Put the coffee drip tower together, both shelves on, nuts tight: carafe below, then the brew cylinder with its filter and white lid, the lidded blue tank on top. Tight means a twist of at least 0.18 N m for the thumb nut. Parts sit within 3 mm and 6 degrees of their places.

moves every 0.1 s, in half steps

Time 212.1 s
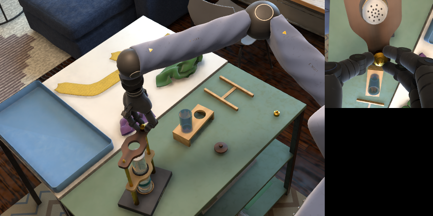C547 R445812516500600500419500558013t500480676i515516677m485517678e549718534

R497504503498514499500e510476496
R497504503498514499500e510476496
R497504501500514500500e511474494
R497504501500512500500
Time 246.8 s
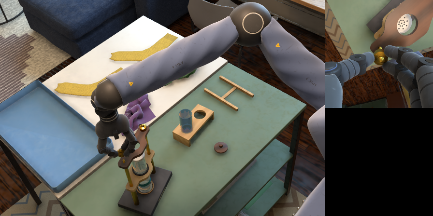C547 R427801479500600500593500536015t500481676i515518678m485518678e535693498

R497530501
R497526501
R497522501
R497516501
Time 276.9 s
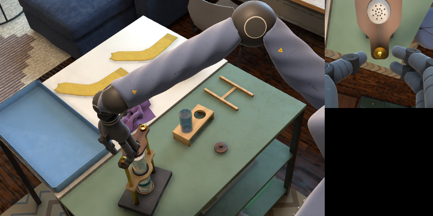C547 R428805480500600501591500458041t500468677i515531678m485531678e535684487

R498504499500416500500e512486496
R498504499500416500500e513486494
R498502499500416500500e512486498
R497502501498418499500e512486498
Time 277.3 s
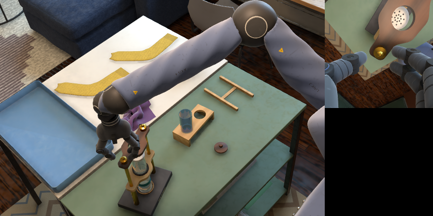C547 R428805479499600501598500520041t500468677i515531678m485531678e536683487

R499502502498418499500e512486498
R500504500500416500500e514482493
R500504500500418500500e514482493
R500508500500434500500
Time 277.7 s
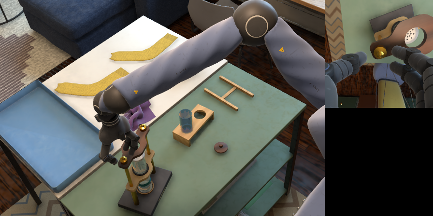C547 R428805479499600500568500573041t500468677i515531678m485531678e536682487

R499514502500454500500e509490499
R499516502500464500500e507498509
R499518504498468499500e507498505
R499518504500476500500e506494500
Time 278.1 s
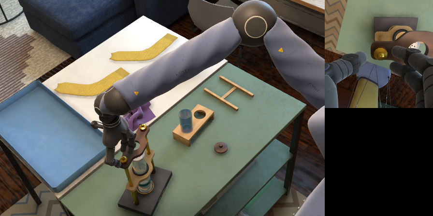C547 R428807479500600500542501591041t500468677i515531678m485531678e536684488

R499516502500484500500e507496505
R499514502500492500500e506500511
R497514501e506502513
hold
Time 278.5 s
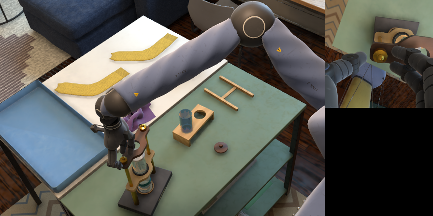C547 R428810479499600500535500594041t500468677i515531678m485531678e535686490

hold
hold
R499506502t500503500i500496500m500497500
R497508503t500505500i500495500m500495500
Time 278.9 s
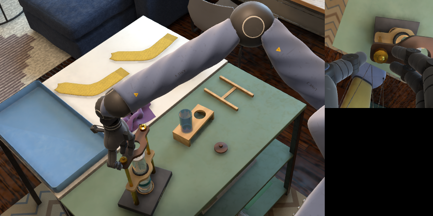C547 R428810479499600500535500594040t500468677i515531678m485531678e535687491

R497510503t500505500i500495500m500495500
R497510503t500505500i500495500m500495500
Rt500505500i500495500m500495500
Rt500505500i500495500m500495500
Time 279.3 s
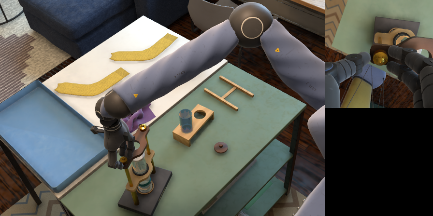C547 R428812479499600500535500594027t500475677i515524678m485524678e534687491

Rt500505500i500495500m500495500
Rt500505500i500495500m500495500
Rt500505500i500495500m500495500
Rt500499500i500495500m500499500
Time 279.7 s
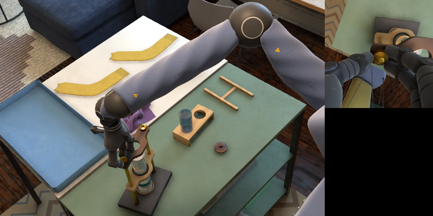C547 R428811479499600500535500594018t500478677i515519679m485520679e534687491

Rt500507497i500495498m500495498
Rt500514494i500490496m500489496
Rt500518493i500489495m500487495
Rt500514495i500491497m500490497
hold
Ri500490496m500489496
Rt500514495
Rt500514494
R499502504500502500500t500515494i500489496m500488496
R499504504500514500500
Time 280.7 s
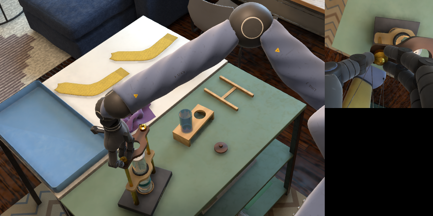C547 R428812479499600500537500593015t500481676i515517678m485518678e534687491

R497504503500530500500t500516494
R497504503500536500500t500517493i500488495m500487495
R499506504500536500500
R499506504500538500500t500519492i500486495m500486495
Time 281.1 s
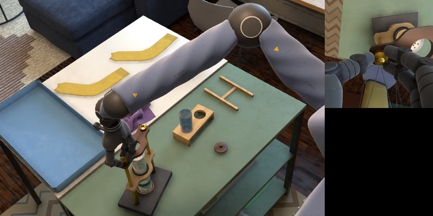C547 R428812479499600500560500580014t500481676i515517678m485518678e534690494

R497504503500538500500m500486495
R497504503500536500500
R499506504498536499500
R499506504498538499500
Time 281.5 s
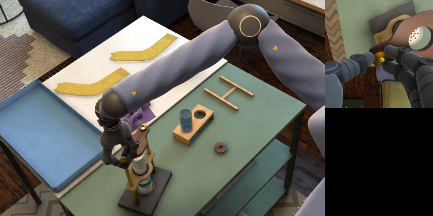C547 R428812479499600500580501560014t500481676i515517678m485518678e533693497

R499504504500538500500
R499504504500536500500
R499506504500536500500
R499506504500536500500
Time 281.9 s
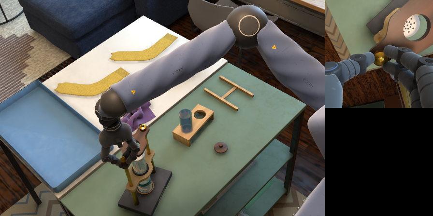C547 R427812479499600500593501536014t500481676i515517678m485518678e533696500

R499504504500536500500
R499504504500536500500
R499506504500536500500
R499504504500538500500
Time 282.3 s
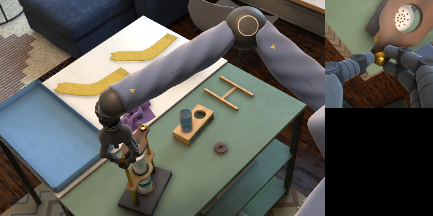C547 R427812479499600501600501509014t500481676i515517678m485518678e533699503

R499504504501538498500
R499506504501536498500
R499506504500536500500
R499504504500536500500
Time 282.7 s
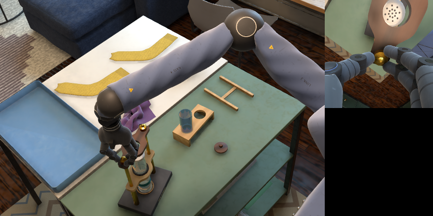C547 R427812480499600501598501482014t500481676i515517678m485518678e532702505

R499504504498536499500
R499506504500536500500
R499504504500538500500
R499504504500538500500
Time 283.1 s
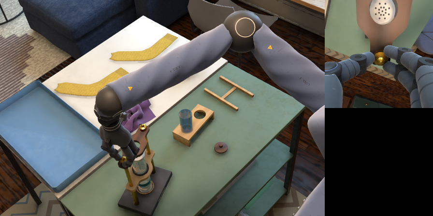C547 R427812480500600501589501455014t500481676i515517678m485518678e531705507

R499506504500536500500
R499504504500536500500
R499504504500536500500
R499506504500536500500
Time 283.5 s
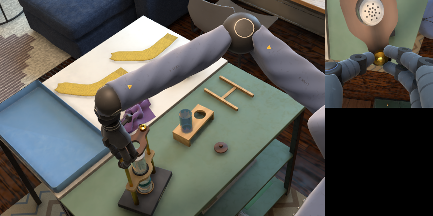C547 R427812480500600501574501432014t500481676i515517678m485518678e531708509

R499506504500536500500
R499504502500536500500
R499504502500536500500
R499506504500536500500
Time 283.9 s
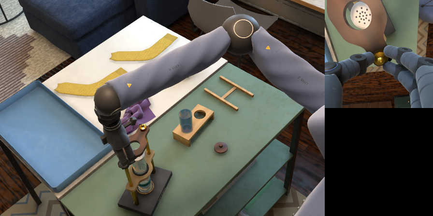C547 R427812480500600501553501415014t500481676i515517678m485518678e530711511

R499504504500538500500
R499504502500538500500
R499504502500536500500
R499504502500536500500
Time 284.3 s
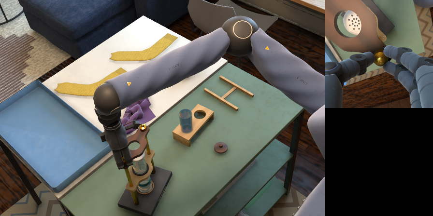C547 R428812481500600501527501404014t500481676i515517678m485518678e530714513

R499506502500536500500
R499504502500536500500
R499504502501536498500
R499506502499536497500
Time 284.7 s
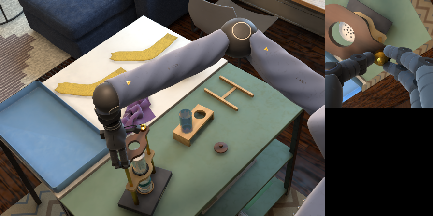C547 R428812481501600501500501400014t500481676i515517678m485518678e529717514

R499506502500538500500
R499506502500538500500
R499504502500536500500
R499504502500536500500
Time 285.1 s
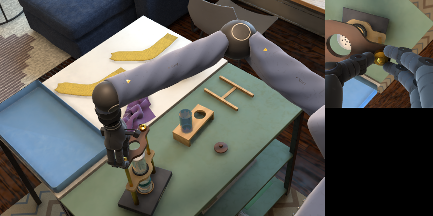C547 R428812481500600500472500404014t500481676i515518678m485518678e529719515

R499506502500536500500
R499504502500536500500
R499504502500536500500
R499506502501536498500
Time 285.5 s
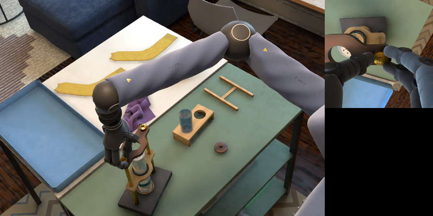C547 R428812481500600500447500415014t500481676i515518678m485518678e529721517

R497504501501536498500
R497504501500538500500
R499504502500538500500
R499506502500536500500
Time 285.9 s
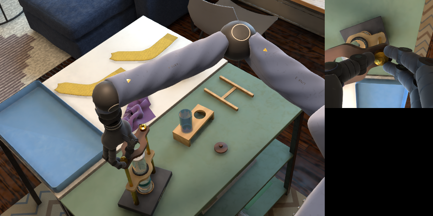C547 R429812481501600500426501433014t500481676i515518678m485518678e529721516

R497506501500536500500
R497504501500536500500
R497504501500536500500
R497504501500536500500
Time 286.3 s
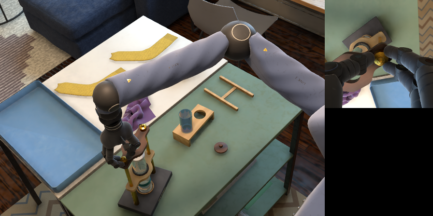C547 R429812480500600500410500456014t500481676i515518678m485518678e529721517

R497504501498536499500
R497506501498536499500
R497506501500536500500
R497504501500538500500
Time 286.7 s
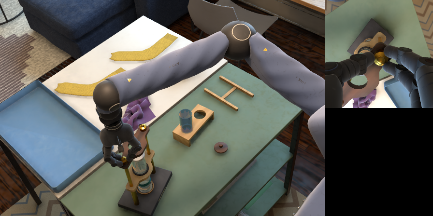C547 R429812480500600499402500482014t500481676i515518678m485518678e529721517

R497504501501538498500
R497504501501536498500
R497506501500536500500
R497504501500536500500
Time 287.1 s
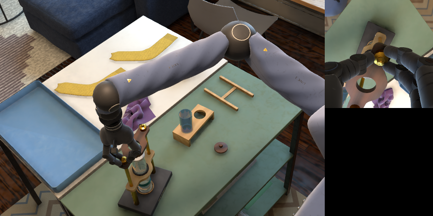C547 R429812480500600499401500510014t500481676i515518678m485518678e529721517

R497504501500536500500
R497506501500536500500
R497504501500536500500
R497504501500536500500
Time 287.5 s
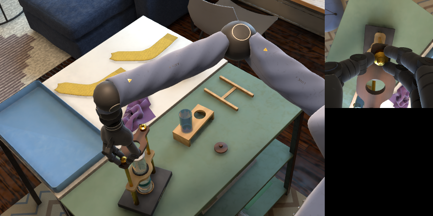C547 R429812480500600500407500537014t500481676i515518678m485518678e529721517

R497506501500538500500
R497504503498538499500
R497504503498534499500
R497506503500520500500
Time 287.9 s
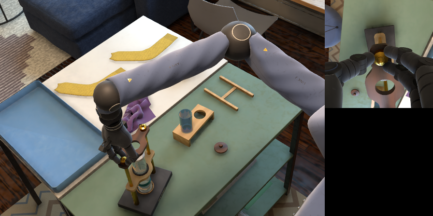C547 R429812480500600499420500559014t500481676i515518678m485518678e529722517

hold
hold
R497504503500500500500
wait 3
Rt500515494i500488495m500488496
Rt500507497i500495498m500495498
Rt500499500i500501500m500501500e507478494
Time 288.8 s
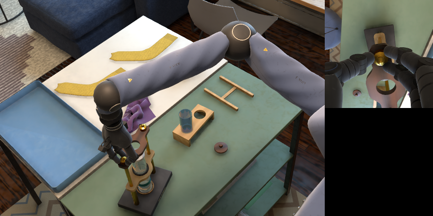C547 R429812480500600499420500560015t500481676i515518678m485518678e530722517

Rt500498500i500502500m500502500
Rt500498500i500503500m500503500
R499504504t500497500i500504500m500504500
Rt500490500i500512500m500511500
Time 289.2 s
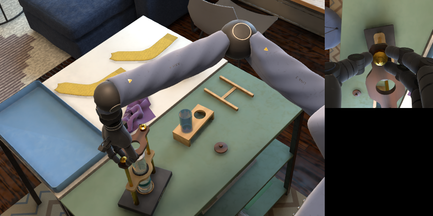C547 R429812480500600499420500560021t500477677i515521678m485521678e530720517

Rt500489500i500512500
Rt500492500i500508500
Rt500497500
hold
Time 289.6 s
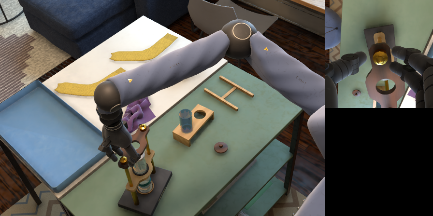C547 R429812480500600499420500560041t500467677i515531678m485531678e530720517

R497502501e504484495
Re506474491
R498498499e506468490
R498496499e510468491
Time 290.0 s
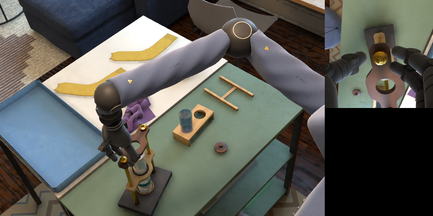C547 R429811480500600500420500560041t500467677i515531678m485531678e530717515

R497492503500498500500e510466487
R497488503498494499500e510462485
R499486504498486499500e514452482
R499484504500480500500e517442474
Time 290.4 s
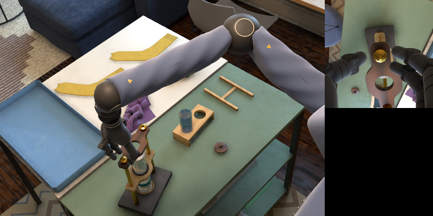C547 R429808480500600499417501556041t500467677i515531678m485531678e531710512

R499486502500472500500e518438471
R499486502500466500500e517446474
R499492504500448500500e515456478
R498500506500428500500e513460477
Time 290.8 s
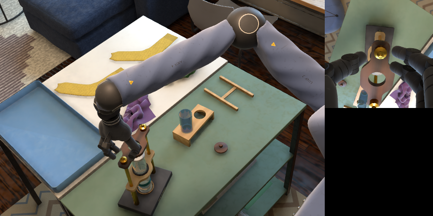C547 R429805480500600500405500530041t500467677i515531678m485531678e533701506

R498504506500418500500
R497502503500416500500
R497504503498416499500
R497502503500416500500
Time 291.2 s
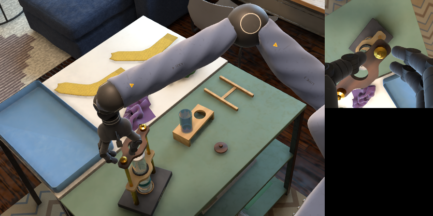C547 R429805480501600500405501469041t500467677i515531678m485531678e534695501

R497504503500416500500
R498504506500416500500
R498504506500414500500
R497502503500414500500e516458465
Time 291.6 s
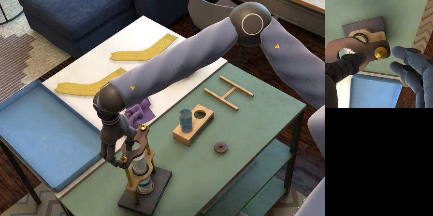C547 R428805481501600501443501418041t500467677i515531678m485531678e535690495

R497502501498416499500
R495502502500416500500
R496504505500416500500
R497504503500418500500e514472480
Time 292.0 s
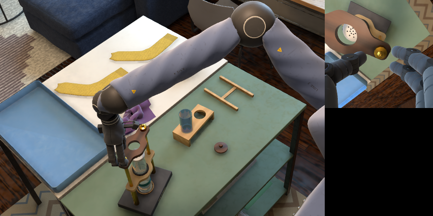C547 R428805481501600501503501400041t500467677i515531678m485531678e535684488

R497504501497418501500e513486499
R497502503499418502500e513486499
R497502503500418500500e511484494
R496502499500420500500e509486495
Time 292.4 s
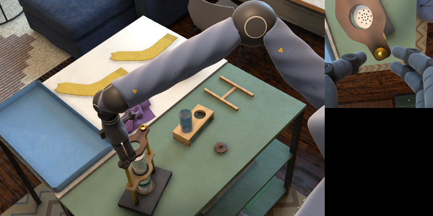C547 R428805481500600501561501421041t500467677i515531678m485531678e535684487

R496502499500420500500e510488497
R497504501500418500500e511486494
R497504501500418500500e512486498
R498504499500418500500e510486496
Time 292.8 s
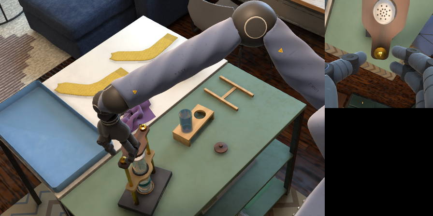C547 R427805480500600501595501470041t500467677i515531678m485531678e535684487

R497504501500420500500e512486496
R498504499500420500500e512486496
R498502499500418500500e512484496
R500502500500418500500e512486498
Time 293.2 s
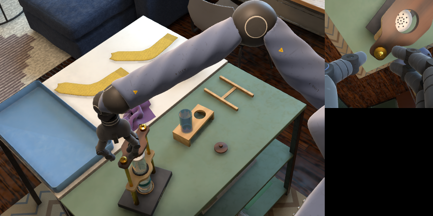C547 R427805479499600501595501531041t500467677i515531678m485531678e536683487

R499504502500418500500e510486496
R499504502500418500500e510486496
R498504499500422500500e510486496
R500508500498436499500e510492502
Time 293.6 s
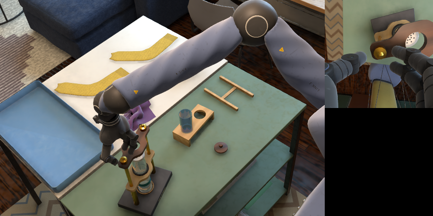C547 R428805479499600500560500580041t500467677i515531678m485531678e536683487

R499512502498454499500e509492499
R499516504500464500500e507488494
R499516502500468500500e505490498
R499518502500476500500e506496507
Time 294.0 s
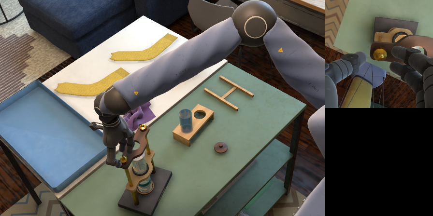C547 R428807479499600500533500594041t500467677i515531678m485531678e535684488

R499518502500484500500e507500509
R499516504500492500500e507498505
R499512502
R499508502
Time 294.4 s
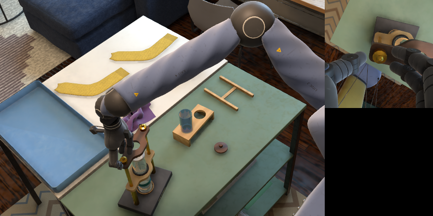C547 R428810479499600500526500597041t500467677i515531678m485531678e535686489

hold
R497504501
hold
Rt500504500i500497500m500497500
R497506501t500505500i500495500m500495500
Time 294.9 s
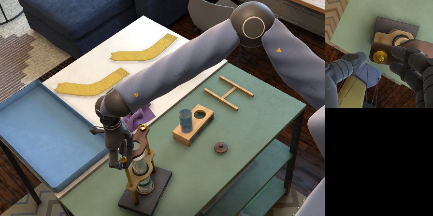C547 R428810479499600500526500597038t500469677i515530678m485530678e535686489

R497510501t500505500
R497510501t500505500i500495500m500495500
R497510501t500505500i500495500m500495500
R497508501t500505500i500495500m500495500
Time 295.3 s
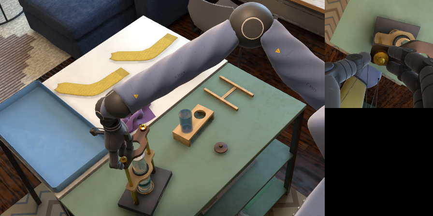C547 R428812479499600500526500597026t500475677i515524678m485524678e534686490

Rt500505500i500495500m500495500
Rt500505500i500495500m500495500
Rt500505500i500495500m500500501
Rt500505500i500495500m500501500
Rt500504499i500497499m500496499
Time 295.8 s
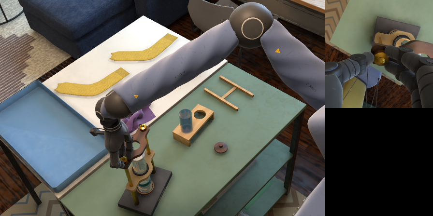C547 R428812479499600500526500597017t500481677i515519679m485522679e534687490

Rt500513494i500490496m500487495
Rt500518491i500485494m500482494
Ri500486494m500484494
Rt500518492i500485494m500483494
Rt500519492
hold
Rt500520491i500485494m500483494
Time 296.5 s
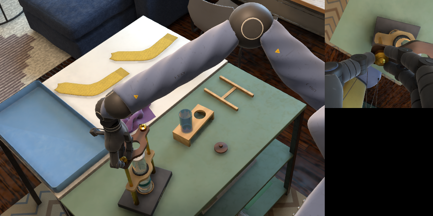C547 R428812479499600500526500597014t500482676i515518678m485519678e534687490

Ri500484494
Rt500521491m500482494
Rt500521490i500483493m500482493
Rt500522490m500481493
R497502501500512500500
R497504503500528500500t500523489i500482493m500480492
R497504503500536500500
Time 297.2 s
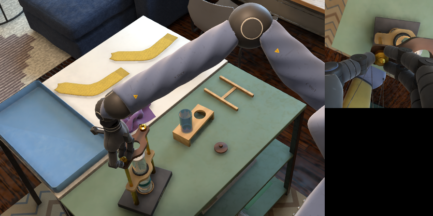C547 R428812479499600500539500592013t500482676i515517678m485519678e534688491

R497504503500536500500t500525488i500481492m500479491
R497506503500536500500i500480492
R497506501498536499500
R497506501498536499500
